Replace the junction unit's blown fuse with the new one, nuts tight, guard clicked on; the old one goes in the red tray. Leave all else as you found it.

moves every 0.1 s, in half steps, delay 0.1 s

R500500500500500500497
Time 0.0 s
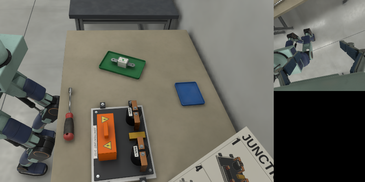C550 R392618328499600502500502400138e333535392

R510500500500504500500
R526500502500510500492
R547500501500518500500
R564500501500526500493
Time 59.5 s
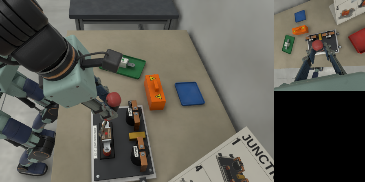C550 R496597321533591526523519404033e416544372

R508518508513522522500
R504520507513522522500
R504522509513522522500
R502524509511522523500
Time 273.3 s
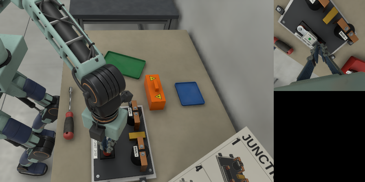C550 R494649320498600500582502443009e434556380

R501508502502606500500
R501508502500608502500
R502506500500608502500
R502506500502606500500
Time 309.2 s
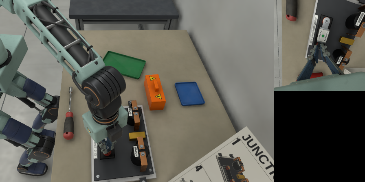C550 R494651320499600498579502562009e429554372

R500500500500524500500
R500502500500548500500
R500500500500578500500e516504518
R500500500500598500500
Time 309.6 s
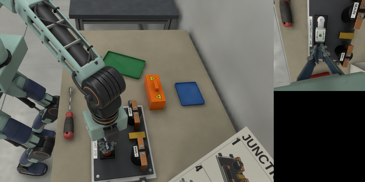C550 R494651320499600498593502538009e430554373

R500500500500604500500
R500500500500606500500
R500500500501606502500
R500500500501606502500e520512521
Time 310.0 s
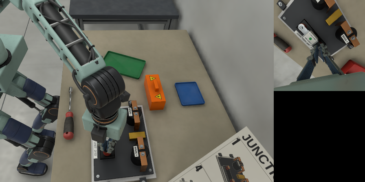C550 R494651320498600500592502461009e433555378

R500500500500604500500
R500500500500606500500
R500500500500606502500
R500500500500606502500
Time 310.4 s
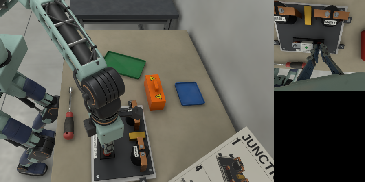C550 R495651320499600502526502404009e437558383

R500500500500606500500e520514521
R500500500500606500500
R500500500500606502500
R500500500500604502500
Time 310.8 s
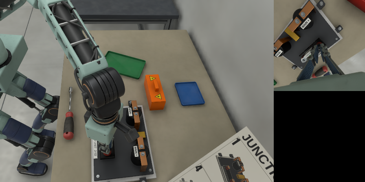C550 R495651320500600503449503414009e441561387

R500500500500606500500
R500500500500606500500e518518519
R500500500500604500500
R500500500500606500500
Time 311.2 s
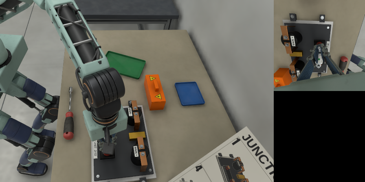C550 R495651320502600502405503467009e444563389

R500500500500604500500
R500500500500606500500
R500500500500606502500e517522514
R500500500500606502500
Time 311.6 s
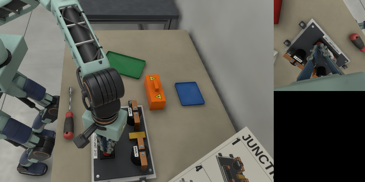C550 R495651320503600500415502553009e448568393

R500500500500606500500
R500500500500606500500e516522512
R500500500500608500500
R500500500500606500500
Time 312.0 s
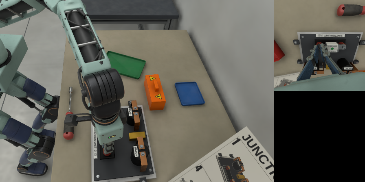C550 R494651320502600499480502598009e451572395

R500500500500606500500e512524509
R500500500500604502500
R500500500500604502500
R500500500500590500500
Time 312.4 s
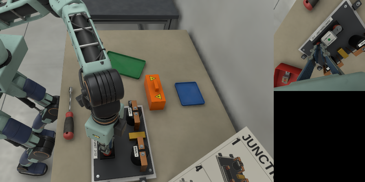C550 R494651320500600498555502583009e453576397

R500500500500564500500
R500500500500534500500
R500500500500514500500
hold
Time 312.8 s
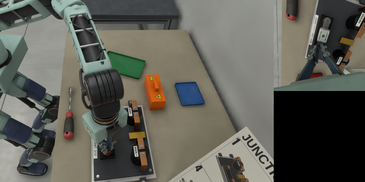C550 R494651320500600498579502562009e453577398

hold
R500500500500500500514
R500500500500500500507
hold
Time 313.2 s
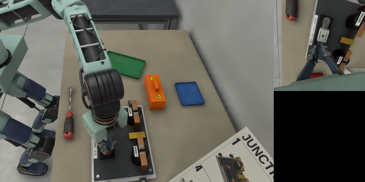C550 R494651320499600498579502561020e453578398

hold
hold
hold
R500484500e502500500
R500470500500498500504
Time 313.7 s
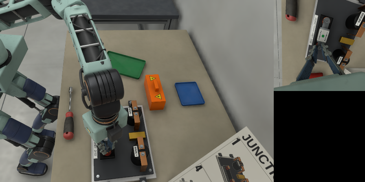C550 R494651320499600498579502562017e453578398

R498472501500484500500
R494480501498466500508
R486486505494436490500
R478488513490410481506e469442544
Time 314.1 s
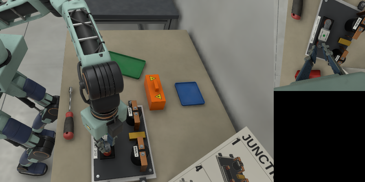C550 R493645320501600497566502576026e451572400

R471492518491402477500e459432534
R471494518493400476506e451428507
R470496515498400475500e450434478
R469496517502402476507e453450454
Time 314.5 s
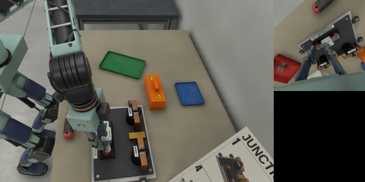C550 R488644323519598498507501600036e444561404

R471496518507406477500e463468438
R471498518513412478506e476488427
R471500518517416479500e485504423
R469502519519422482506e494518422
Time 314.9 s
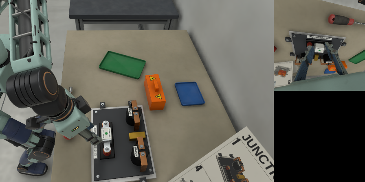C550 R482643327531593521440501580048e436553392

R469504519522426487500e501530424
R469506519523430489505e507540428
R469506517525438491500e509546436
R469508519526446494500
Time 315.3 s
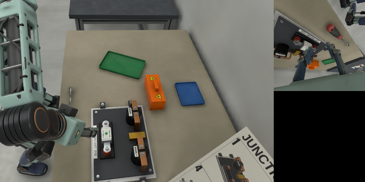C550 R475644331520584551406501535058e435558376

R469510519528452496500e499540442
R467512519527458498500e489532442
R467510517525468500500e489530450
R469512519526476502500e490532456
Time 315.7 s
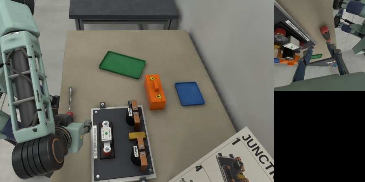C550 R468646335500572570400501499059e435567363

R471512518526484504500e489528460
R472516516524490504500e490526465
R479524509514496503500e490518473
R489528504504498501500e490510481
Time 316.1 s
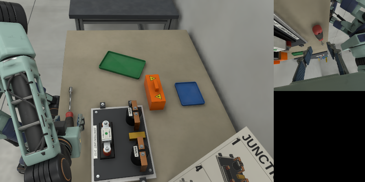C550 R461650340488556582401501485059e432574353

R496518501e494504490
R498506500e497500497
hold
hold
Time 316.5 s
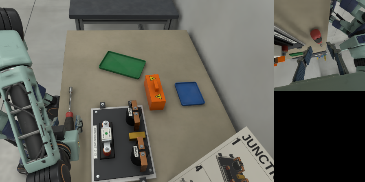C550 R460653340487555582401501484059e432574352

R502518500500502500494
R502536500500502500488
R500542498
R499536498
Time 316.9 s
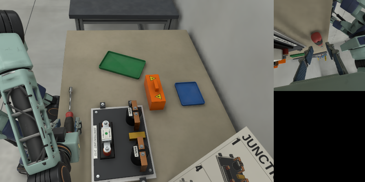C550 R460658340488555582401501485047e432578351

R498524500
hold
hold
hold
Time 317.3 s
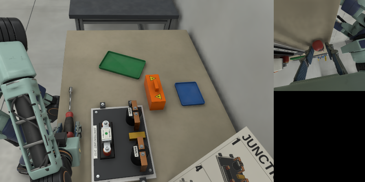C550 R460662340488555582401501485047e433579350

R500500500500500500460
R500500500500500500460
R500500500500500500460
R500498500500500500463
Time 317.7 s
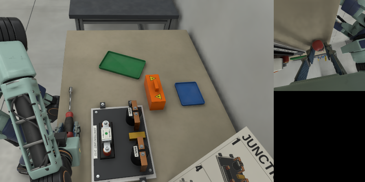C550 R460662340488555582401501485033e433579350

hold
hold
R500500500
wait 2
R504484499498500500500
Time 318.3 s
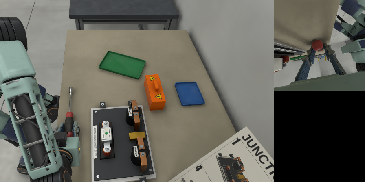C550 R460662340488556582401501485033e433579350

R507470497497498497500
R509466496
R512468493499496496500
R523460491492490490500
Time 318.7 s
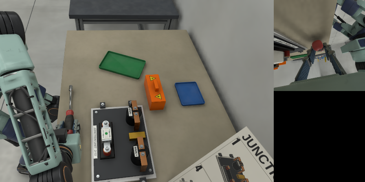C550 R462656339488557581401502484033e432576352

R533448491485486484500
R541446493480484481500
R541450491480484481500
R539450491482484481500
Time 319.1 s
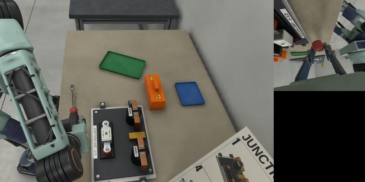C550 R468647337487567573404510474033e432570356

R535450492484484482500
R534450494482484481500
R533450498480484481500
R531450501482482481500
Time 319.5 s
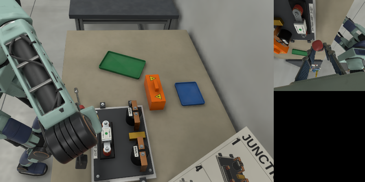C550 R476636335489578561410519461033e431563361

R529452501482484481500
R526454502482484481500
R524454504482484481500
R523456506482484481500
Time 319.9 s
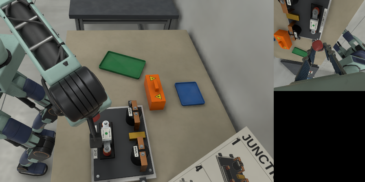C550 R483624336495589546421524444033e427553370

R519456507482484481500
R517458508482484481500
R515458508480484481500
R514458510482484481500
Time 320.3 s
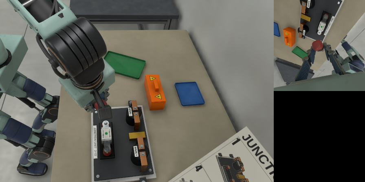C550 R487616337502594534431526433033e423547376

R510460509481482483500
R508464508481482483500
R508464510482484481500
R505466512482484481500
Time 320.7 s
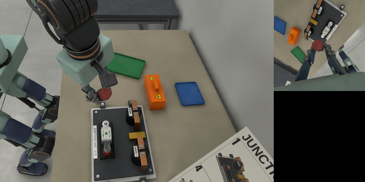C550 R490607339512597521444524421033e415539384

R504468511480484481500
R501470513480484481500
R499472512482482481500
R497474512482484481500
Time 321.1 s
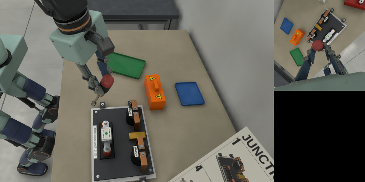C550 R491600342527596507459518410033e401531393

R497478512482484481500
R493482513481484483500
R491490512481484483500
R494500507485486486500
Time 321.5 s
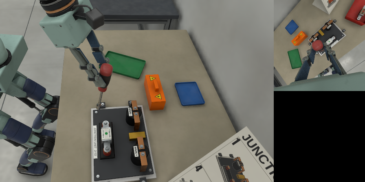C550 R490595344539592497473509404033e388527399

R500510502488488489500
R500520500490490489500
R498524501490492489500
R496524501490492489500
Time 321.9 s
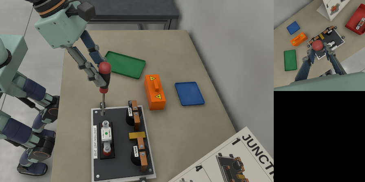C550 R489599345548587493482502402033e382526401

R498522501492492492500
R498514500
R500504500498498500500
hold
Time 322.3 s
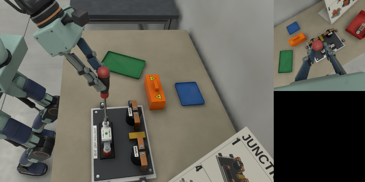C550 R489602345553584491486498401033e380525401

hold
R500504502
R498510501
R498514501
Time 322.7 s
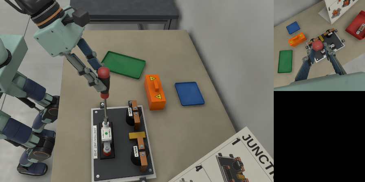C550 R489603345553584490486497401033e380525401

R498512501502500500500
R500508502
hold
hold
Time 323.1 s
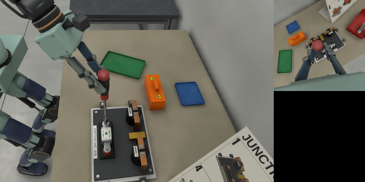C550 R489605346553584491486498401033e380525401

hold
R500502500
R498504500
R498506500500502500500
R499506498500504500500
R500506498500506500500
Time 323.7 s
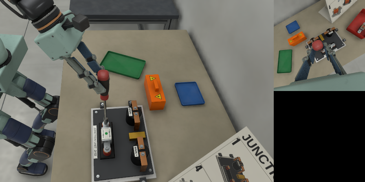C550 R488605346553584491485498401033e380525401

R501506496500506502500
R500506498500506502500
R500506498500508500500
R500506498500510500500
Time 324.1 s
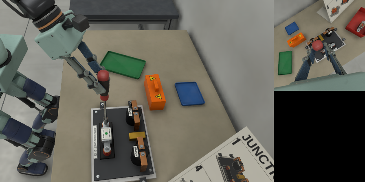C550 R489605346553584489482499402033e380525401

R500506498500510500500
R500506498500510500500
R500508498500510500500
hold
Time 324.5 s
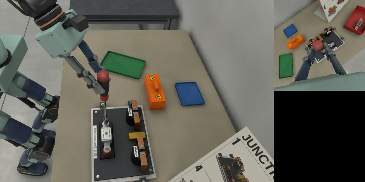C550 R489605345552584486475499403033e379525402

hold
hold
R498506500500496502500
R500502500500492502500
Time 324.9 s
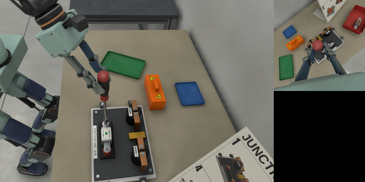C550 R489605345552584485473499404033e379525402

R500500500500490502500
R500498502500492502500
R498498501500496500500
R500498500
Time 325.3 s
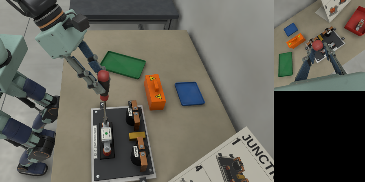C550 R489605346552584488479499402033e379525401

hold
hold
R500500500498498500500
R498500501498496500500
R498502501
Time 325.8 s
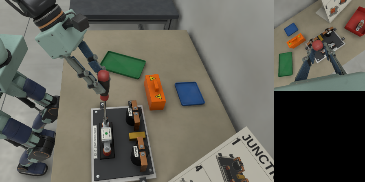C550 R489605345553584488479499402033e379525401

hold
R500502500
R502504499500502502500
R502504499500504500500
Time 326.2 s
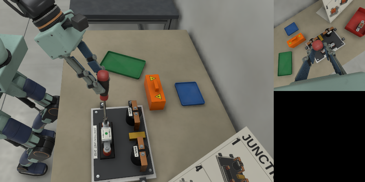C550 R488605346553584488481498402033e379525402

R500504498498504500500
R500504498498504500500
R500504498500506500500
R500500498500508500500
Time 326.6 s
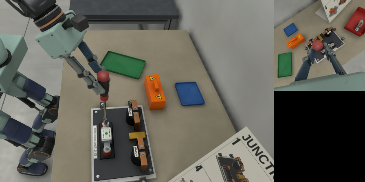C550 R489606345553584486478498403033e379525402

R500498498500508500500
R500498498500506500500
R499498498500506500500
R498500500498504500500
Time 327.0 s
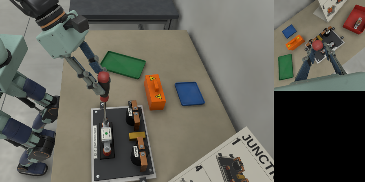C550 R489606345552584485473499404033e379525402

hold
hold
hold
hold
